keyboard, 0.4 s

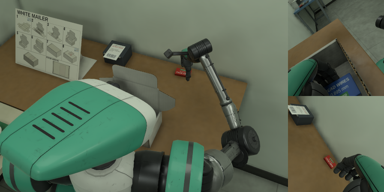R 121 838 839, -2 100 -2, -6 2 100, 65, tips 15 7 125, 21 87 125, 4 87 125, -13 87 122, -28 89 109. L -95 1065 721, -3 99 -11, -93 1 38, 46, tips 16 -17 124, 21 -77 125, 4 -77 125, -12 -77 122, -27 -75 109. Base. Camera 1094, -4 76 65, 100 6 0

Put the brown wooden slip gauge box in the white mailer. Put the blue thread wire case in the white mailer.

R> d37 f9 w86 e17 l1 L> z6 thumb 0 10 0 index 0 -7 0 middle 0 -5 0 ring 0 -5 0 little -1 -5 0
